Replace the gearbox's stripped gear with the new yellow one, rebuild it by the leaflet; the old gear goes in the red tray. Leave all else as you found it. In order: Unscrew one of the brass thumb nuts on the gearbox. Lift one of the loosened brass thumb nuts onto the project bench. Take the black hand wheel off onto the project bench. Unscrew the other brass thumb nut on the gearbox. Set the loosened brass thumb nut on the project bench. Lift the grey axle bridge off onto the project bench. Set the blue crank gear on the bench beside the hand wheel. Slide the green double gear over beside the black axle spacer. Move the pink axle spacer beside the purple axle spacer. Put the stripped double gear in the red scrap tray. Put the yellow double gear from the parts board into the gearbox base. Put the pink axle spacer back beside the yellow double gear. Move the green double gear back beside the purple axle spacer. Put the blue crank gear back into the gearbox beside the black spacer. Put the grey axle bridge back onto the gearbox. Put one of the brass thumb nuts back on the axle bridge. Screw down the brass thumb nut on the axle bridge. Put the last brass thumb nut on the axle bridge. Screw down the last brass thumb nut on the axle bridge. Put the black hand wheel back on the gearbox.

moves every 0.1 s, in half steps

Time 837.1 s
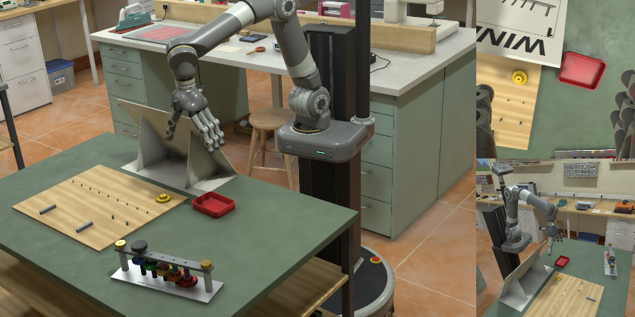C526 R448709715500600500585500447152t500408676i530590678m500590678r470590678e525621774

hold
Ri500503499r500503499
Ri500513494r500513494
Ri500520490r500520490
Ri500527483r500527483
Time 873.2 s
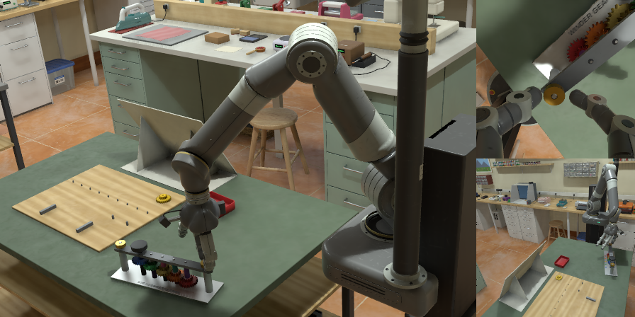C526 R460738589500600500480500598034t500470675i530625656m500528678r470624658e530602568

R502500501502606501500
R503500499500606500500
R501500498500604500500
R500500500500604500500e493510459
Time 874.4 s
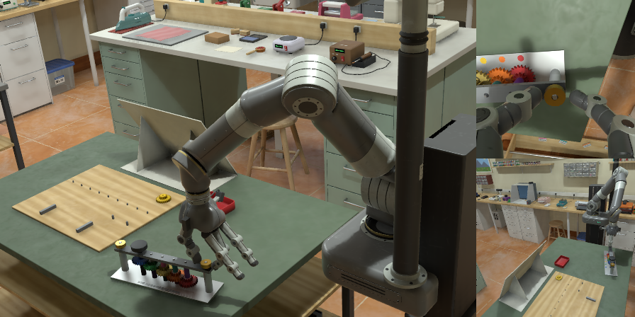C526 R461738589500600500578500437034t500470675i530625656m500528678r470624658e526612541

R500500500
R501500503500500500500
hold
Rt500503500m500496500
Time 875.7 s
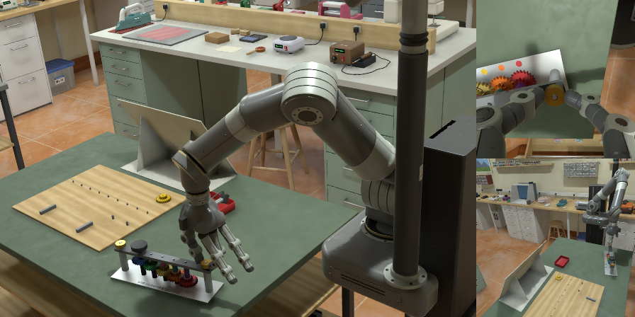C526 R461738588500600500574500432022t500475675i530621660m500520678r470622660e526613539

R502500501500414500500t500514495i500492506m500479491
R501498503500396500500i500492506m500479492r500492506
R499498502500392500500i500492505r500492505
R499498502500394500500i500492505r500492505
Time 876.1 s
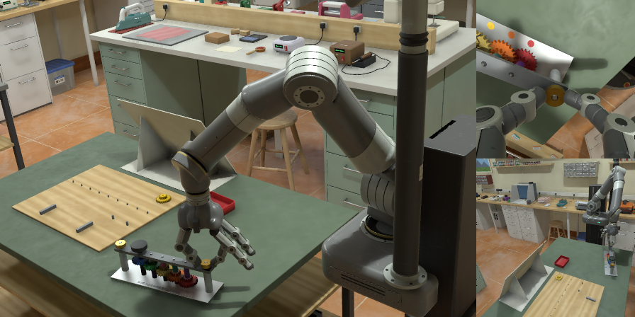C526 R461738589500600500600500500020t500476675i530611667m500520677r470611668e528608549

R499498502500394500500i500492505r500492505
R499498502500394500500i500492505r500492505
R499498502500394500500i500492505r500493504
R499498502500394500500i500492504r500496502
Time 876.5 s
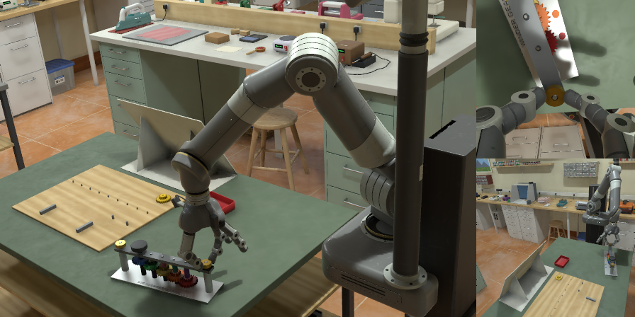C526 R461738589500600501568499573020t500476675i530601673m500520677r470601674e529605559

R499498502498394499500
R499498502498394499500r500498501
R500498500500394500500
R500498500500394500500
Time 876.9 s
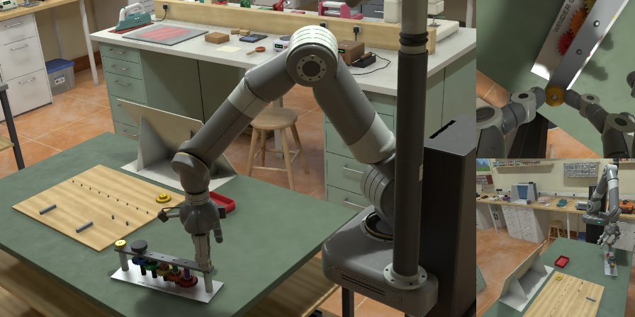C526 R460738589500600501492499600020t500476675i530596676m500519678r470599675e530603566

R500498500498394499500
R500498500498394499500e502496520
R500498500500394500500
R500498500500394500500
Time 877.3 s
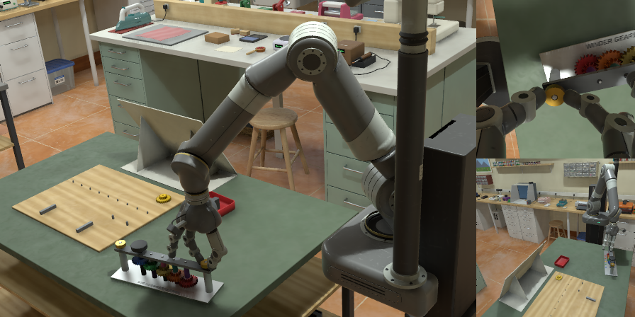C526 R460738589500600501422500562020t500476675i530596676m500519678r470598675e531602571

R500498500498394499500
R500498500498394499500
R500498500500394500500
R500500500500394500500
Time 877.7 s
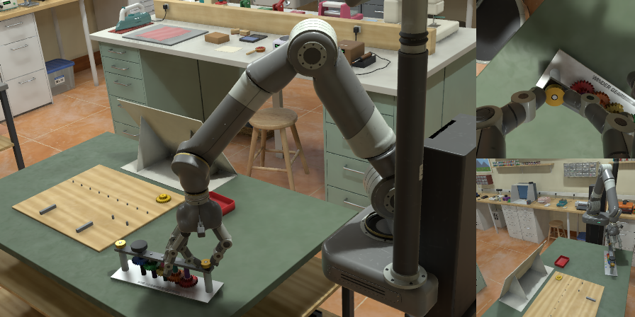C526 R460738589500600500401500484020t500476675i530596676m500519678r470598675e532602577

R500500500500394500500
R500498500500394500500
R502498501500394500500
R502500501500394500500
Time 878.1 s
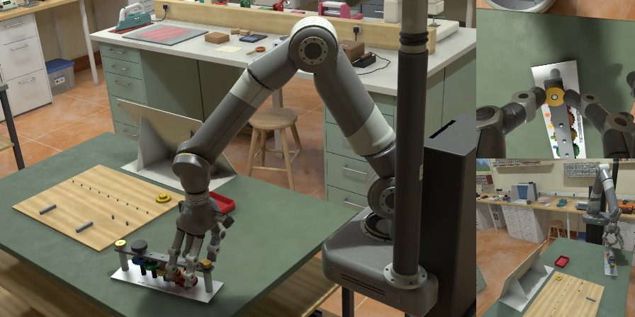C526 R460738588500600500444500417020t500476675i530596676m500520678r470598675e533601582

R502498501500394500500e502500513
R502498501501394498500
R502500501501394498500
R502500501500394500500
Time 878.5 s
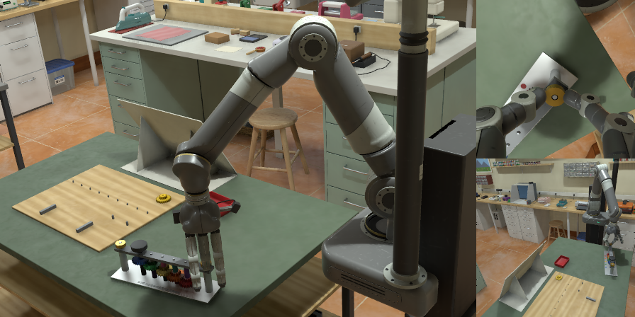C526 R460738588500600500523500403020t500476675i530596676m500520678r470598675e533601586

R502498501500394500500
R502498501500394500500
R501500503500402500500
R500498500500440500500
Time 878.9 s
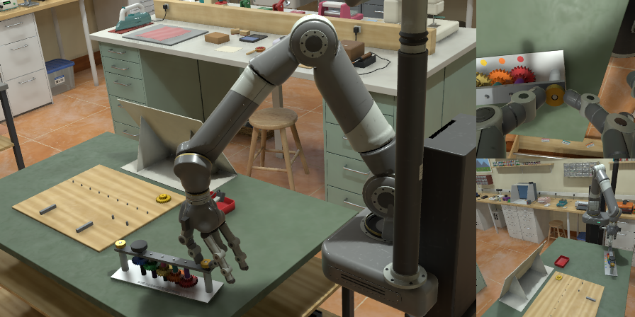C526 R461738589500600500586500449020t500476675i530596676m500520678r470598675e534602591

R500498500500480500500
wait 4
Rt500507498i500499500m500489496
Rt500501500i500499500m500499500
Rt500498500i500501500m500501500
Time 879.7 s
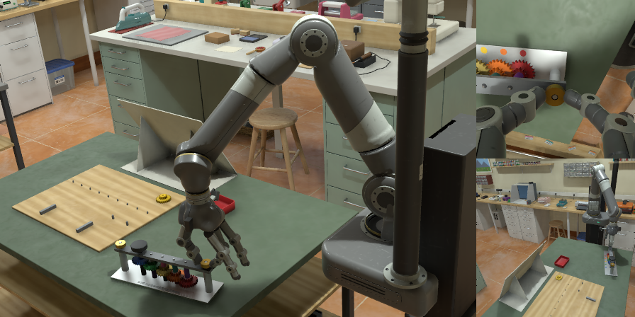C526 R461738589500600500590500457022t500475675i530595676m500521678r470598675e534602591

R500500500500508500500t500497500i500501500m500502500
R500500500500546500500t500496500m500503500
R500500500500586500500t500495500i500508496m500506500r500508496
R500500500500602500500i500517490m500506500r500515491
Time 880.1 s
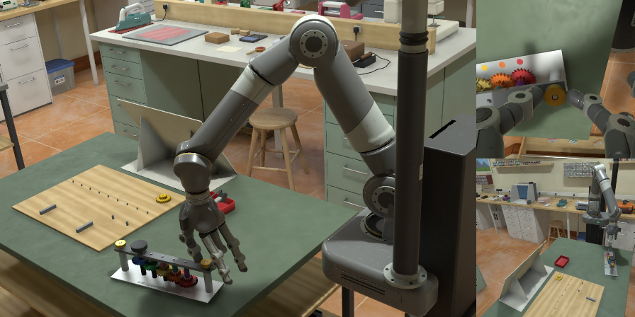C526 R461738589500600500570500429030t500471676i530598675m500524678r470600675e533602590

R500500500500606500500t500499500i500518489m500504500r500515491
R500500500500606500500i500516489r500512491e497498471
R500500500500606500500i500513490r500510492
R498500499500606500500i500509493r500509492
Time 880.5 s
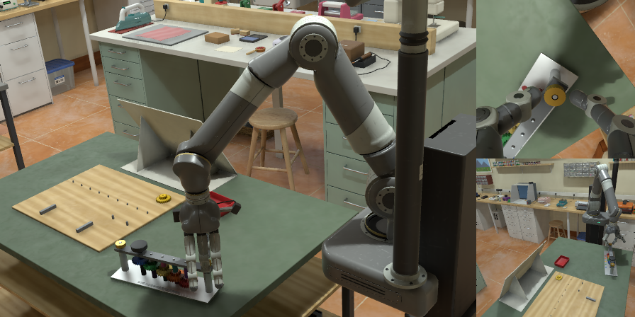C526 R460738588500600500495500400035t500470676i530619662m500528678r470617664e533601584

R499500502500606500500r500508494
R499500502500604500500i500503498
R500498500500604500500
R500500500500604500500
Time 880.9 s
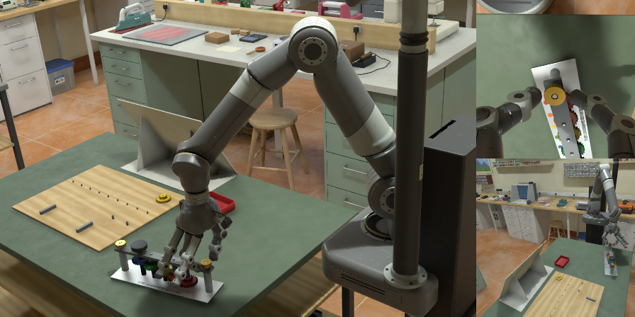C526 R460738589500600500424500435035t500470676i530624657m500528678r470624657e532601580

R500500500500606500500i500501499
R501500503500606500500
R501500503500604500500
R502500501500604500500e495502471
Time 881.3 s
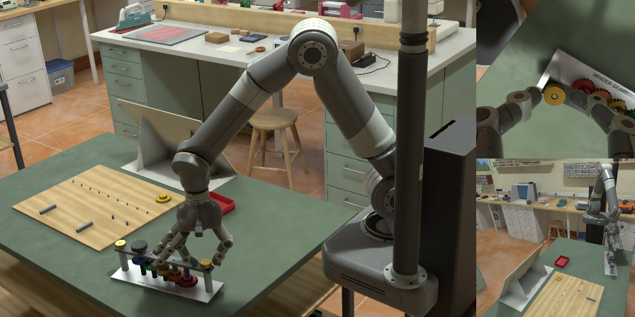C526 R460738589500600500401500511035t500470676i530623658m500528678r470624657e532601576

R500500500500606500500
R500500500500606500500
R501500503500604500500
R502498501500604500500
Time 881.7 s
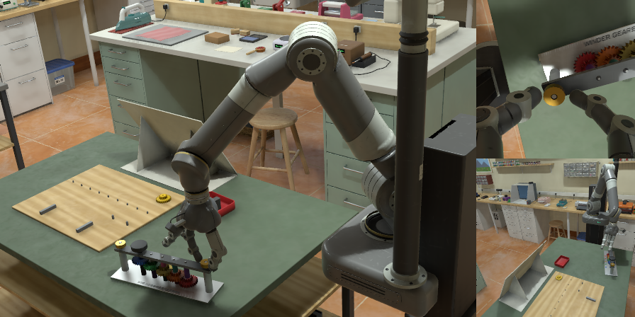C526 R460738589500600500441500580035t500470676i530623658m500528678r470624657e531602570

R501500498500606500500
R500500500502604501500
R502500501502604501500
R503500499500606500500
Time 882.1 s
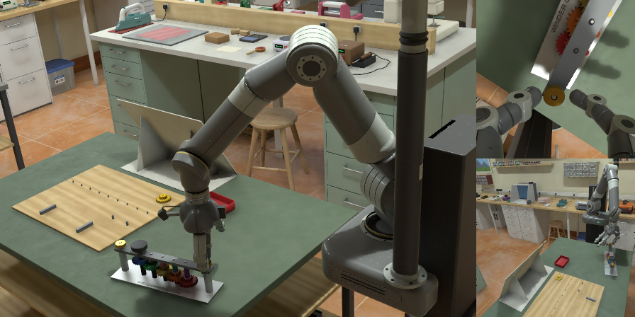C526 R460738589500600500518500598035t500470676i530623658m500528678r470624657e530603564

R501500498500606500500
R500500500500606500500e495512460
R500500500500604500500
R501500498500604500500
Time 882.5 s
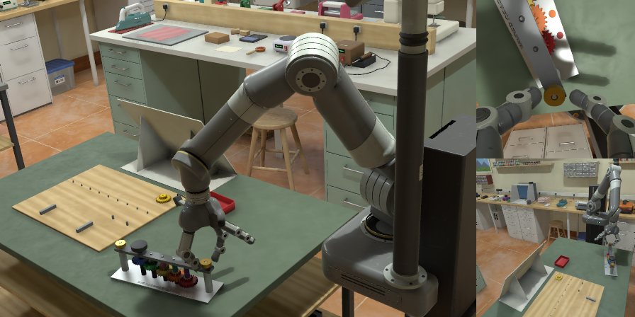C526 R461738589500600500585500553035t500470676i530623658m500528678r470624657e529605556

R500500500502604501500
R500500500500604500500
R501500498500606500500
R500500500500606500500
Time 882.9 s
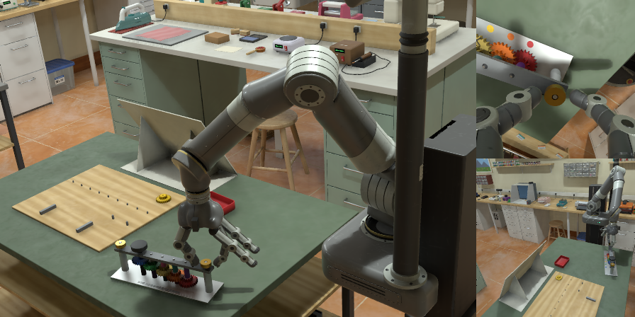C526 R461738589500600500597500474035t500470676i530623658m500528678r470624657e528609547

R501500498500596500500
R500500500501558498500
R500500500501520498500
R499500502500502500500
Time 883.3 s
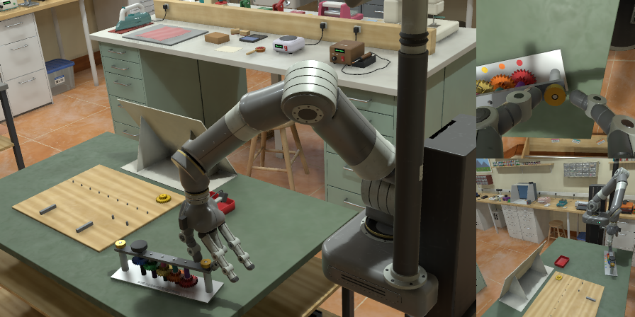C526 R461738589500600500574500433035t500470676i530623658m500528678r470624657e526613539

hold
Rt500504500m500495500
Re499504491
R502502501t500504500m500495500
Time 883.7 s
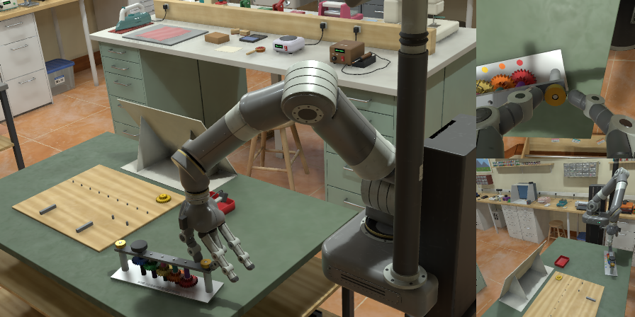C526 R461738589500600500575500434029t500472676i530623658m500525678r470624657e526613539

Rt500504500m500494500
R502500501t500499500m500495500
Rt500501500m500499499
R500500500t500506498i500499500m500491496r500498502
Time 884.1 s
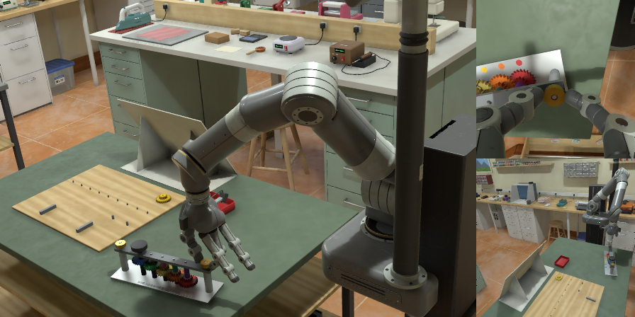C526 R461738588500600500575500434025t500473676i530623658m500522678r470624657e526613539

Rt500512496i500496503m500484493r500494505
R500500500500492500500t500515495i500493506m500479492r500493506
R502500501500454500500i500494505m500479492r500492506
R502498501500414500500i500495504r500492506
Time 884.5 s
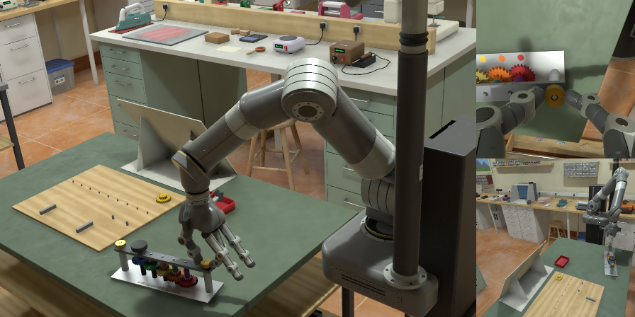C526 R461738589500600500589500454022t500475675i530614666m500520677r470616664e526612541

R501498503500398500500i500495503r500492506
R499498502500394500500i500496503r500492505
R499498502500394500500i500497502r500492505
R499498502500396500500i500495503r500492505
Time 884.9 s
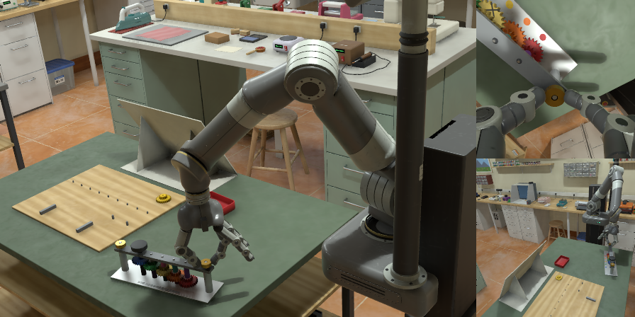C526 R461738589500600501594500533022t500475675i530609670m500520677r470606671e528607552

R500498500500396500500i500498501r500492505
R500498500498394499500i500498501
R499498502498394499500i500497502r500497501
R499498502500394500500
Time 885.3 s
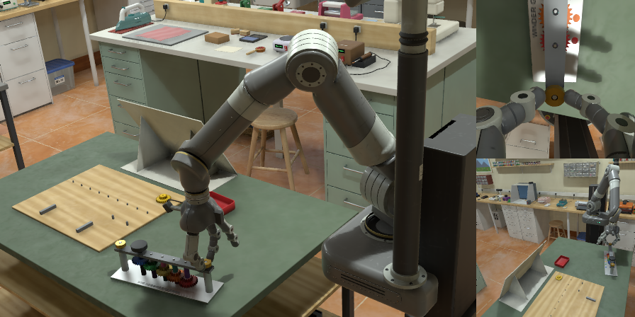C526 R460738589500600500540500592022t500475675i530605672m500520677r470599675e530604561

R500498500499394502500r500499500
R500500500500396500500i500499500r500496501
R500498500500396500500e503496522
R500498500498394499500
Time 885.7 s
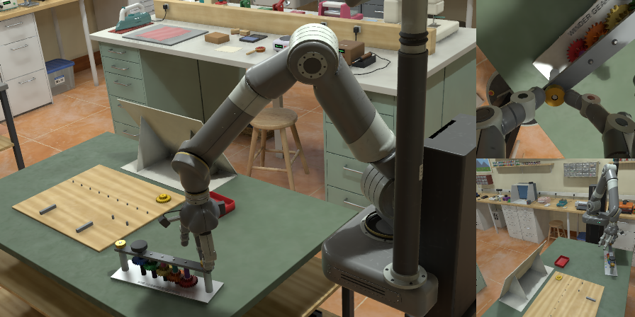C526 R460738589500600500461500592022t500475675i530603673m500521678r470595676e531602567

R500500500498394499500i500497501r500499501
R500498500500394500500i500496502
R500498500500394500500i500495502
R500500500500394500500i500495502
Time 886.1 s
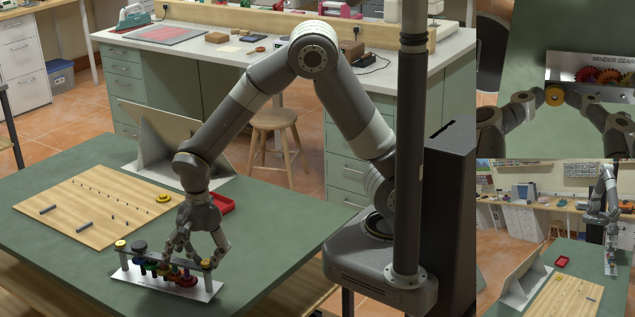C526 R460738589500600500406500533022t500475675i530598675m500520677r470595676e531602573

R500498500500396500500
R500498500500396500500
R500500500500394500500
R500498500500394500500
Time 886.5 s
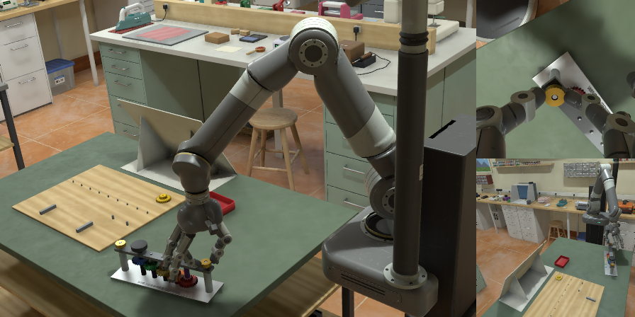C526 R460738588500600500411500454022t500475675i530596676m500520678r470595676e532601578

R500498500500394500500e502500513
R500500500500394500500
R500498500500394500500
R502498501500394500500
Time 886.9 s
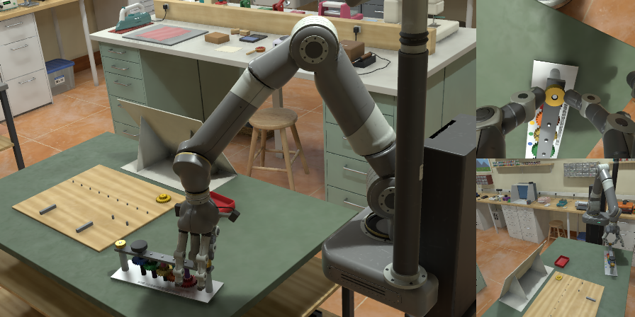C526 R460737588500600500473500404022t500475675i530596676m500520678r470595676e533601582

R502500501500396500500
R500498500500396500500
R500498500500394500500
R502500501500394500500
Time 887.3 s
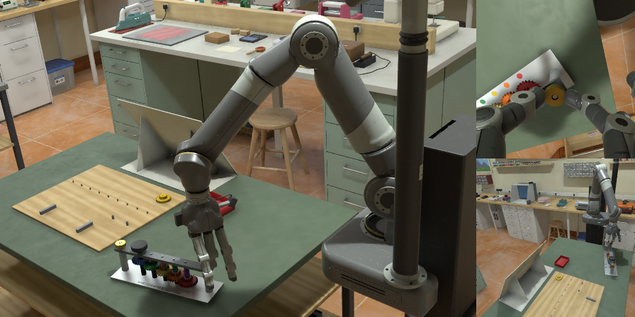C526 R461737588500600500552500415022t500475675i530596676m500520678r470595676e534601587

R502500501500394500500
R502498501500402500500e502502513
R500498500500440500500
hold
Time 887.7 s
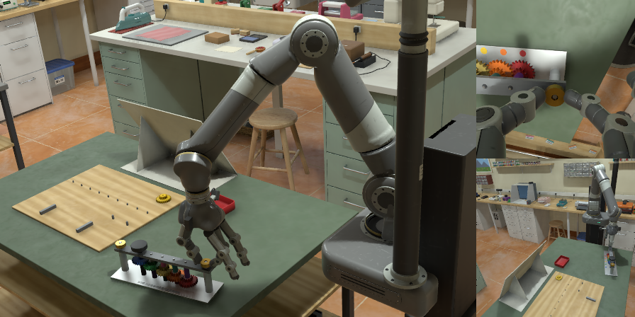C526 R461737589500600500590500457022t500475675i530596676m500520678r470595676e534602590

hold
hold
R500500500502500501500t500507498m500490497
Rt500500499m500499500
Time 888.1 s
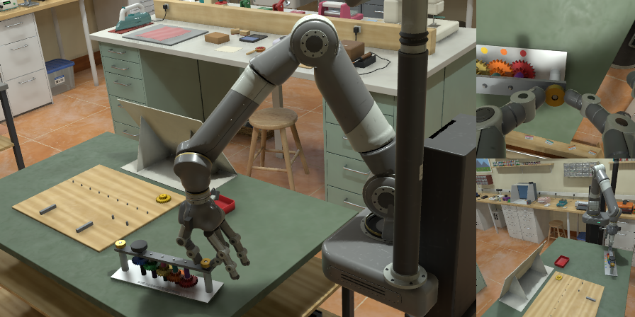C526 R461737589500600500590500457022t500475675i530596676m500521678r470595676e534602590

R500498500500500500500t500498500m500501500
R500500500500508500500t500497500m500502500
R500500500500544500500t500497500m500503500
R500500500500584500500t500497500m500503500
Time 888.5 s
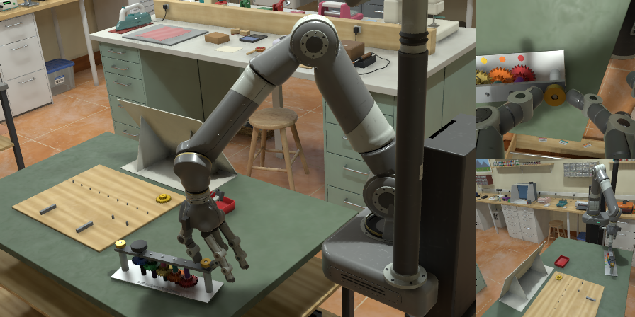C526 R461737589500600500577500437029t500472675i530596676m500524678r470595676e534602589

R500500500500604500500i500502499m500503500r500502499
R500500500500606500500t500499500i500515492m500503500r500515492
R500500500500604500500i500520489r500517491
R500500500500604500500i500519488m500502500r500516490
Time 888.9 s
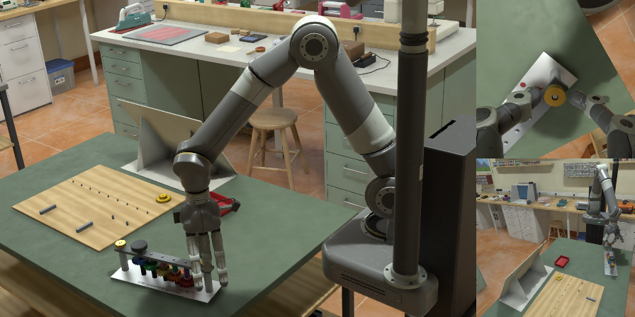C526 R461737588500600500507500400033t500470675i530612667m500527678r470609669e533601585

R500500500500604500500i500513490r500514490
R500498500500606500500i500509492r500512490
R500498500500606500500r500509492
R499500502500604500500i500504497e497500473
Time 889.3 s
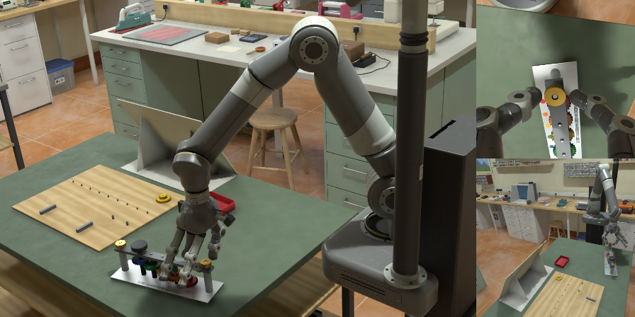C526 R460737589500600500432500427034t500470675i530623658m500528678r470622659e533601581

R499500502500604500500r500503498
R498500499500604500500r500502499
R499500502500604500500
R501500503500604500500
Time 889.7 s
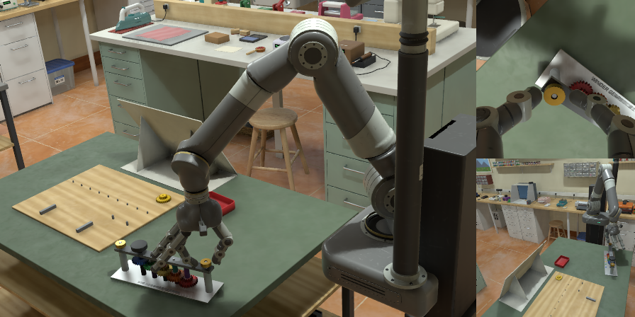C526 R460737589500600500400500499034t500470675i530625657m500528678r470625657e532601576

R502500501500604500500
R502500501500604500500
R500500500500604500500
R500500500500604500500
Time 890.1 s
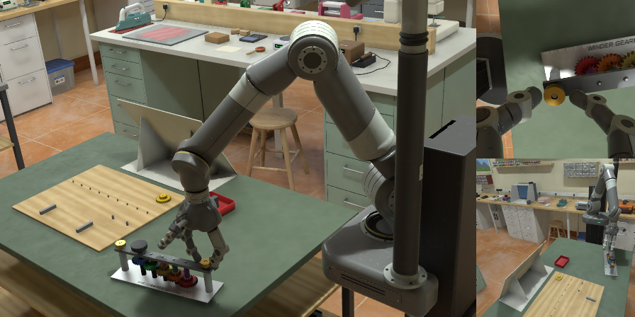C526 R460737589500600500431500572034t500470675i530624657m500528678r470625657e531602572

R500500500500604500500e498502470
R502500501502604501500
R503500499502604501500
R502500501500604500500
